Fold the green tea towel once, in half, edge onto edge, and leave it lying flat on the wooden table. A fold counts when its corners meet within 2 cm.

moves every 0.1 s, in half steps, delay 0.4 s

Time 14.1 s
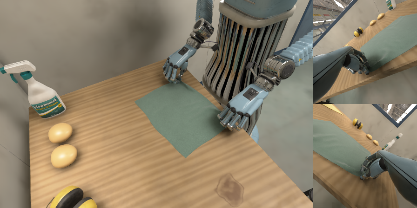C547 R505660425501600497418499443001t516573627i525590627m506591627r489591622l473594607e548594521 L550661364497600501582502557000t516422627i526408627m506407627r489409622l472407606e645584412

Rt503525489i497486495m499491497
R496508502m498489497
hold
hold
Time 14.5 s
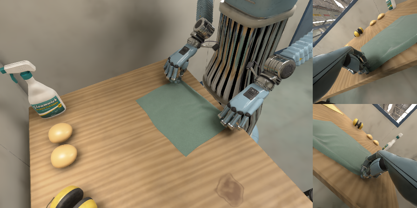C547 R506660426501600497418499443000t515579626i526590627m507593627r489590622l472593607e549593521 L550661364497600501582502557000t515420626i524408627m506408627r489409622l472407606e645584412

hold
hold
hold
hold
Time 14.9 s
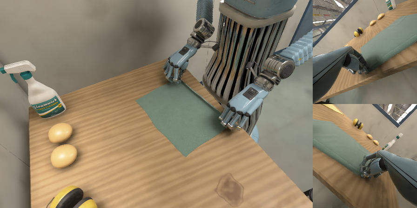C547 R506660425501600496418499443000t515580626i527588627m506594627r489590622l472593607e549594521 L550661364496600501582502557000t514420626i521407627m506408627r489409622l472407606e645584412

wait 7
R496500500502500499500 L502504495500500496500
R493492499504498498500 L499496494502500495500
R486478494504500496500 L493480490504500494500
R479464490508500494500 L484462486504500491500
R470452481511500490500 L474452480504500487500
R463448476512500489500 L467450474506500486500
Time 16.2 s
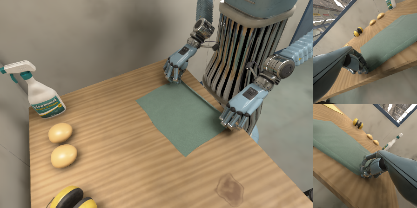C547 R506660425502600497418500442000t515580626i527588627m506594627r489590622l472593607e548593521 L550660364499600502582500557000t514420626i521407627m506408627r489409622l472407606e645584411

R460454473512498489500e433498465 L464452469506500486500
R460462473511498490500e436496463 L464460469506502486500
R466474481507500492500e453496470 L470474477504502489500
R478486488504500496500 L482486482501500493500
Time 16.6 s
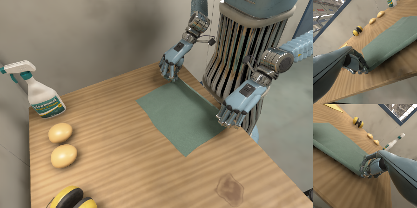C547 R500650422508600504418509443000t515580626i527588627m506594627r489590622l472593607e538594517 L545651361507600506581491557000t514419626i521407627m506408627r489410622l472407606e642586403

R489494496 L493492490
R494498501
L503500496500500500500
hold
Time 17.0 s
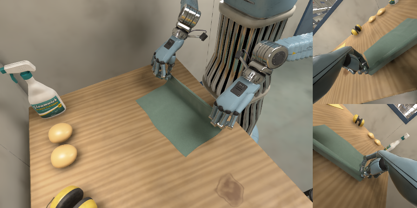C547 R494645417514599509419517443000t515580626i527588627m506594627r489590622l472593607e528593511 L539645356514598510581483557000t514419626i521407627m506408627r489410622l472407606e635591393

hold
hold
hold
hold
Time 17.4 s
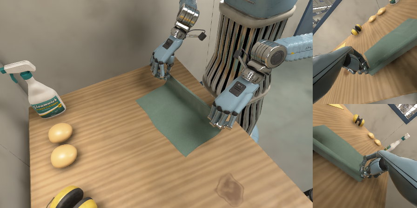C547 R493644417514599510420517443000t515580626i527588627m506594627r489590622l472593607e528593510 L538645356514598510581482557000t513419626i521407627m506407627r489410622l472407606e635591393

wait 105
R496500502 L501500497
R490498498504500498500 L495498494501500497500
R481496494504500496500 L485496488504500494500
R467496483507500492500 L468496476504500491500
R452500475510500488500 L452498466507500487500
R439508468512500485500 L439508459510500484500
R432518463512500483500 L432516454512500483500
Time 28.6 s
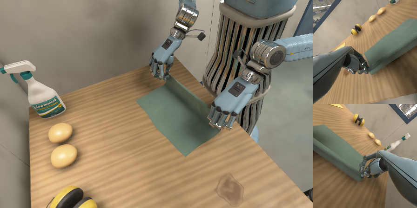C547 R492644416516598511420519444000t515580626i527588627m506593627r489590622l472593607e526593509 L537644355516598511580480556000t513419626i521407627m506407627r489410622l472407606e632592391

R433526465512502483500 L434526453513500482500
R441532467512500485500 L438532457512500483500
R449534474511500486500 L449532465508500485500
R458534479510500488500 L459530472507500487500
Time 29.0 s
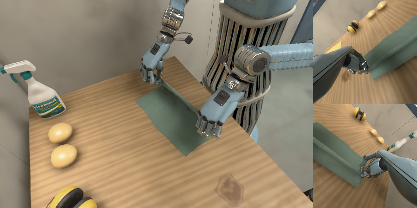C547 R480646409526595519423532446000t515580626i527588627m506593627r489590622l472593607e515591496 L524646348527595518577468554000t513419626i521407627m506407627r489410622l472407606e614596379

R468528485507500492500 L470528477506500490500
R475522490504500494500 L478524482504500494500
R484516495503500496500 L487516487502500495500
R490510498 L494508492
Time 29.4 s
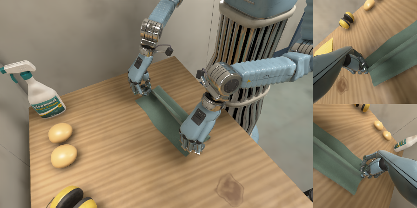C547 R470653403538589527427546449000t515580626i527588627m506593627r489590622l472593607e507586482 L513653341538589526573454551000t513419626i521407627m506407628r489410622l472407606e596596370

R494504501502500499500
L503502496
R497500504 L503500496
hold
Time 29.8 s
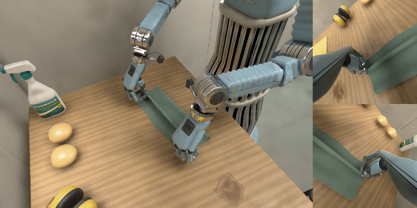C547 R467657401541587529429550450000t515580626i527588627m506593627r489590622l472593607e505584476 L509657339541586529571450550000t513419626i521407627m506407628r489410622l472407606e589595367

hold
hold
hold
hold
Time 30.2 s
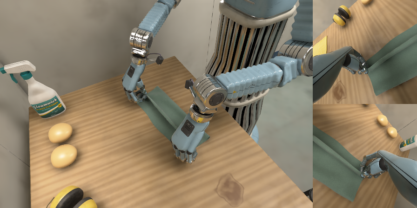C547 R467657401541586529429551451000t515580626i527588627m506593627r489590622l472593607e505584475 L509657338541587529571450550000t513419625i521407627m506407628r489410622l472407606e589595367

hold
hold
hold
hold
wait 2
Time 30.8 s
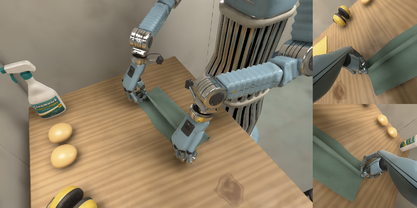C547 R467657401541586529429550451000t515580626i527588627m506593627r489590622l472593607e505584475 L509657338541587528571450550000t513419625i521407627m506407628r489410622l472407606e589595367

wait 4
Rt503518493i495493497m500493498r500503500l500503500 Lt505483493i501513495m500505497r500497500l500497500
Rt501503499i498505500m501505500r500512501l499511501 Lt504498499i503500499m501494499r500488501l499489501
Rt501491501i498520501m501515500r500519500l499515501 Lt503510501i503484500m501485500r500482500l499483501
Rt501485501i499521501m501515500r500515500l499518500 Lt502514501i501481500m501485500r500486500l499483500
Rt501485500i499520499m500515499r500512499l501511499 Lt502512500i500481499m500485500r500488499l501488499
Rt500491500i499508499m500507499l501507499 Lt500508501i500492500m500493500l501493499
Rm500503500l501503499 Lt499508501i500499500m500497500
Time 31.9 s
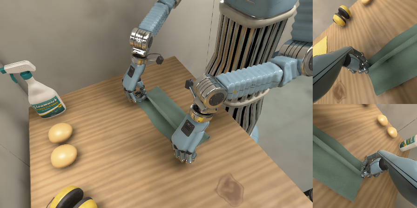C547 R466657401541586529429550451000t516581626i526596627m506599628r489600623l472603608e505584475 L509657338541587528571450550000t516419625i525404627m506401627r489399623l471397607e589595367

Ri500498501 Lt499503501l501499500
R504500503494500510500t500497499 L504500503494500510500t500499500
R505502506483502524500t501502497 L507500505486500521500
R511502508479502529500t500502499e533528560 L509500509480500528500t500497497
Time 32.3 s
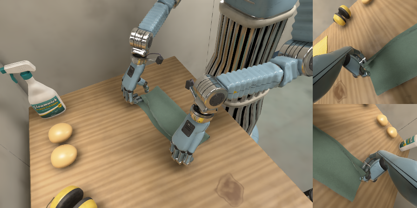C547 R466657402541586529429550451030t516566628i525613627m507612627r489612622l472614607e505584475 L510657338541587528571450550029t517433627i525387627m507388627r489388622l472385606e589595367

R511502508478500531500e537524555 L508502507478500531500t500500499
R507504505478498531500e544524547 L507504505480500531500
R506506504479500529500e548526541 L506504504480500531500
R505504502479500529500 L504502504478500531500
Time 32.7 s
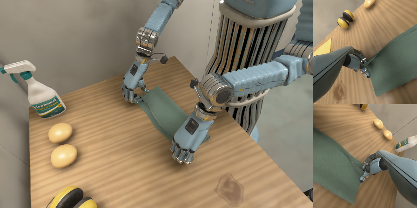C547 R467657402529594520423535447030t516566626i525612628m507612627r489612622l472615606e509588483 L510657338530593520576464554028t516433627i525388627m507388627r489387622l473385606e597597372

R503502501480500531500 L501502502479500529500
R496500497480500528500 L496500497480500528500
R490502494481500525500 L493502490483500524500
R482502491487500518500 L486500485488500517500
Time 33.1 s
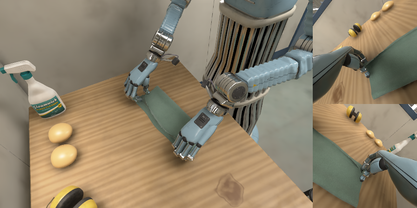C547 R467658402506600505418508443029t516566626i525611628m507612627r489612622l472615606e519593492 L510658338507600504582492557029t516434627i525388627m507388627r489387622l473385606e609599382

R478502488494500510500 L480500483494500510500
R471500488 L478500478
R469500484 L475500477
R476502488 L481504480
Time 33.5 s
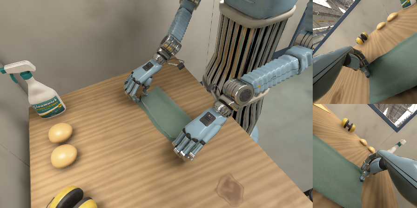C547 R464658400488599492419486444029t516566626i525611628m507612627r489612622l472615606e528597493 L508658336489599492581513557029t516434627i525388627m507388627r489387622l473385606e611600389

R483506493 L487508487
R489508496 L492508493
R495508498 L496506497
L499506498
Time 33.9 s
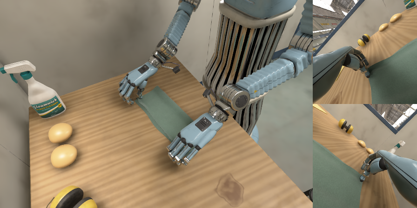C547 R458659397487599492419484444029t516566626i525611628m507612627r489612622l472615606e525596489 L503659331488599491581515557029t516434627i525388627m507388627r489387622l473385606e606600386

hold
R498502501t501500500 L500498500
R498492501 L500490500
R501472502503500496500 L503472501502500495500
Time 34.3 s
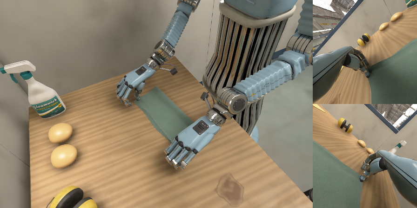C547 R456659397487599491419484444029t516566626i525611628m507612627r489612622l472615606e524596487 L501660330487599491581515557029t516434627i525388627m507388627r489387622l473385606e604600385

R504452503506500490500e463482523 L504450503506500490500
R507436505512500483500 L506436504512500483500
R511428508517500476500 L508428507518500478500
R515428508520500472500 L512426510520500474500
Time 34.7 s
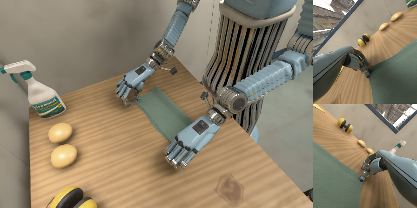C547 R456657397488599492419486444029t517567626i525611628m507612627r489612622l472615606e523595488 L502657330489599492581514557029t516434627i525388627m507388627r489387622l473385606e605600384

R518432509520498472500 L514432511520502472500
R515448508515498477500 L512448510515502477500
R510468506512498483500 L508466507512500483500
R506484504508500489500 L504482503
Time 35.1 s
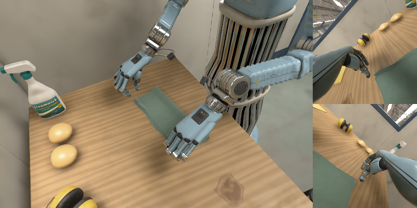C547 R459642399503600503417504444029t517567626i525611628m507612627r489612622l472615606e512590492 L504642332504600503582495558029t516434627i525388627m507388627r489387622l473385606e606597375

R503492501 L500494500503500496500
L500498500
hold
Lt500502500i500497500m500498500r500498500l500497500
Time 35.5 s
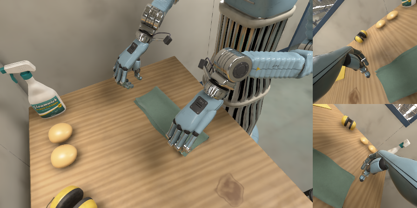C547 R462635401516598511419520444029t517567626i525611628m507612627r489612622l472615606e506586490 L507634334517598511580480556029t516434627i525388627m507388627r489387622l473385606e602595369

L498506501t500505501i500495500m500495500r500495500l500494500
L496514502499500503500i500495500
L492530502498500505500
L488546504496500509500
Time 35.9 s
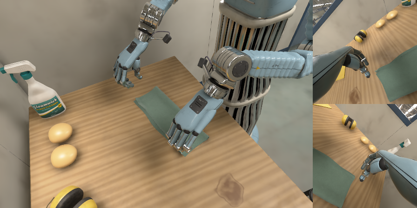C547 R462634401517598512419520445029t517567626i525611628m507612627r489612622l472615606e506586490 L507634334518598512580479556030t516434627i525388627m507388627r489387622l473385606e601595368

L490558503495500512500
L493564504495500512500
L495562503496500511500
L496556502496500511500
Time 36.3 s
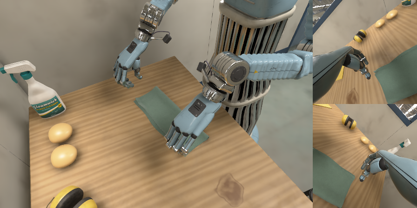C547 R462634401517598512419520445029t517567626i525611628m507612627r489612622l472615606e506586490 L505641334514598510581483556039t516439627i525383627m507383627r489382622l473379606e602596371

L500546500496498509500
L501536502496498506500
L501524502497500504500
L501514502497500504500
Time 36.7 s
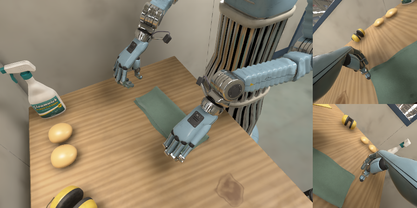C547 R462634401517598512419520445029t517567626i525611628m507612627r489612622l472615606e506586490 L503654335506600507582490556039t516439627i525383627m507383627r489382622l473379606e603598376

L500508500
hold
hold
hold
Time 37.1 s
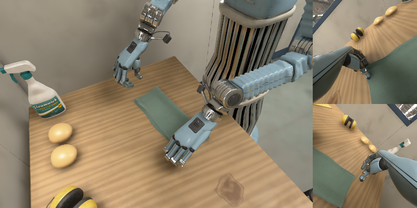C547 R462634401517598512419520445029t517567626i525611628m507612627r489612622l472615606e506586490 L503660335503600505582495557039t516439627i525383627m507383627r489382622l473379606e603599379

Lt500496499i500505500m500505500r500505500l500504500
hold
Li500505500m500505500r500505500l500504500
Lt500495499i500505500m500505500r500505500l500505500
Lt500495502i500505500m500505500r500505500
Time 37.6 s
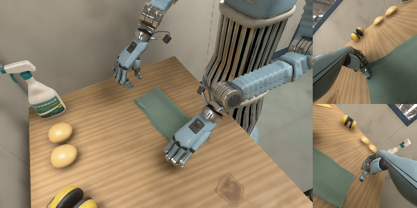C547 R462634401517598512419520445029t517567626i525611628m507612627r489612622l472615606e506586490 L503660335503600505582495557038t516438627i525384627m507384627r489383622l473380606e603599379

Lt500495500i500505500m500505500r500505500l500505500
Lt500494500i500505500m500505500r500505500l500505500
Li500505500m500505500r500505500l500505500
Li500505500m500505500r500505500l500505500
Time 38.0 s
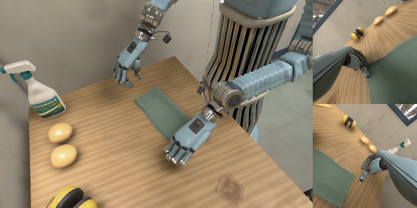C547 R462634401517598512419520445029t517567626i525611628m507612627r489612622l472615606e506586490 L503660335503600505582495557024t516432627i525391627m507391627r489390622l473386606e603599379

Li500505500m500505500r500505500l500505500
Li500505500m500505500r500505500l500505500
Lt500494499i500505500m500505500r500505500l500505500
Lt500495499i500505500m500505500r500505500l500505500
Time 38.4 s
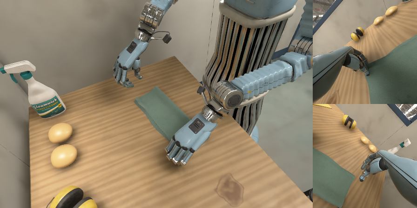C547 R462634401517598512419520445029t517567626i525611628m507612627r489612622l472615606e506586490 L503660335503600505582495557012t516425627i525397628m507397627r489396622l473392606e603599379

Lt500497500i500506500m500505500r500505500l500505500
Lt500502500i500506500m500505500r500505500l500505500
Lt500495499i500506500m500505500r500505500l500505500
Lm500505500r500505500l500505500
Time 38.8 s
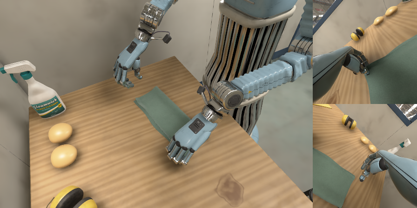C547 R462634401517598512419520445029t517567626i525611628m507612627r489612622l472615606e506586490 L503660335503600505582495557002t516422627i525403627m507403627r489402622l472398606e603599379

Ll500505500
Lt501493498i498506498m500503499
Lt501484494i496511496m499505498
Lt502476489i495515493m499508496
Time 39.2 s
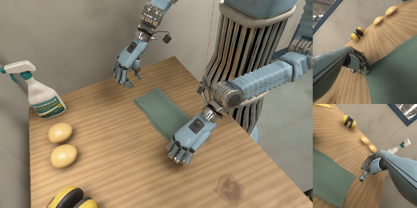C547 R462634401517598512419520445029t517567626i525611628m507612627r489612622l472615606e506586490 L503660335503600505582495557000t516421626i526408628m507408628r489408622l472404606e603599379

Lt503476489i496516494
Lt504476489m499509497
Li498517494
hold
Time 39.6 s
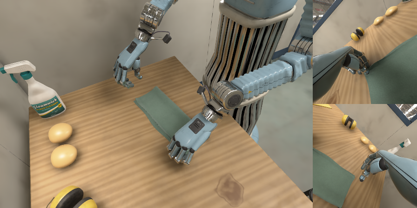C547 R462634401517598512419520445029t517567626i525611628m507612627r489612622l472615606e506586490 L503660335503600505582495557000t515420626i524408628m506409627r489410622l472408607e603599379

hold
hold
Lt504478489i495514494
Lt504478489m500509496
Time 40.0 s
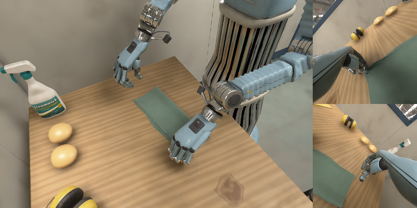C547 R462634401517598512419520445029t517567626i525611628m507612627r489612622l472615606e506586490 L503660335503600505582495557000t514418625i525409628m505409627r489410622l472408607e603599379

hold
Li496515494
hold
hold
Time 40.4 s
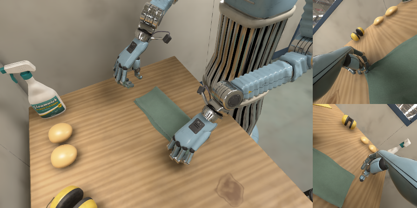C547 R462634401517598512419520445029t517567626i525611628m507612627r489612622l472615606e506586490 L503660335503600505582495557000t514417625i525409628m505409628r489410622l472408607e603599379

hold
hold
hold
hold
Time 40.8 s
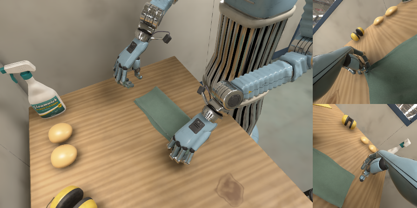C547 R462634401517598512419520445029t517567626i525611628m507612627r489612622l472615606e506586490 L503660335503600505582495557000t515416625i528410628m505409628r489410622l472408607e603599379

hold
L502496499501500497500
L504490498502500495500
L508486498504500494500i493513494
L513488500504500491500
L519494502505500488500
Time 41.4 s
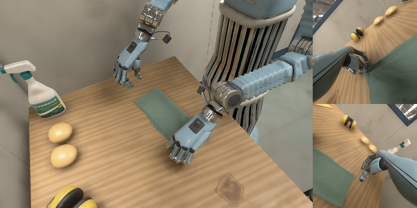C547 R462634401517598512419520445029t517567626i525611628m507612627r489612622l472615606e506586490 L503660335503600505582494557000t515415624i528410628m505409628r489410622l472408607e603599379

L517500503505500488500
L513506503
L505506502502500495500
hold
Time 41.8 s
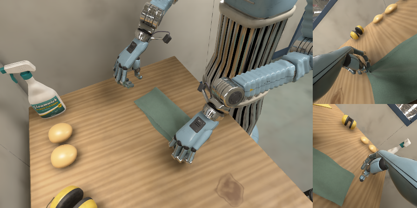C547 R462634401517598512419520445029t517567626i525611628m507612627r489612622l472615606e506586490 L506658335510599508581487557000t515414624i528410627m505409628r489410622l472408607e603598376

L500500500
hold
hold
L498500501
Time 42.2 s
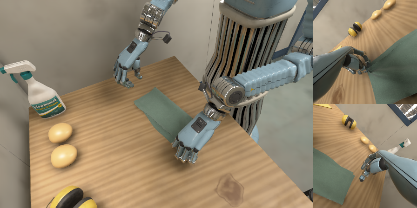C547 R462634401517598512419520445029t517567626i525611628m507612627r489612622l472615606e506586490 L508659335514598510580482557000t515414624i528410627m505409628r489410622l472408607e603598376

L496500500
L491500500
L487500502
L487500502501502502500
L488500504
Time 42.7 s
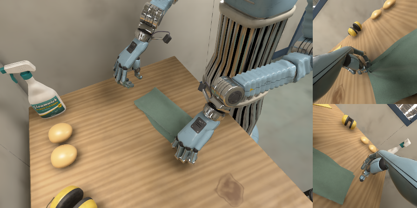C547 R462634401517598512419520445029t517567626i525611628m507612627r489612622l472615606e506586490 L508659335515598510580482557000t515414624i528410627m505409628r489410622l472408607e603598376

L490500503
L495500503
hold
hold
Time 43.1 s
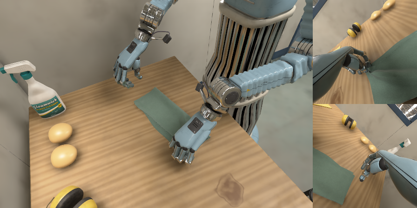C547 R462634401517598512419520445029t517567626i525611628m507612627r489612622l472615606e506586490 L505659336514598510581483556000t515414624i528410627m505409628r489410622l472408607e601598375

hold
R497506495497500504500
R492514488496498506500
R486526478492498511500 L500502500
R482538469487500518500
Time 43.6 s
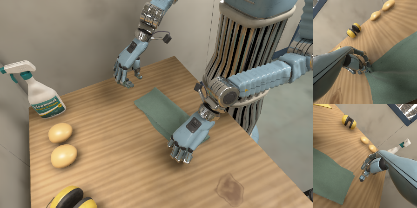C547 R462634401517598512419520445029t517567626i525611628m507612627r489612622l472615606e506586490 L504659336514598510581483556000t515414624i528410627m505409628r489410622l472408607e600598375

R482552469484500522500e528518484 L500502500
R486560471484500522500e533520481
R489560479484500522500e539524480
R495554487485500519500
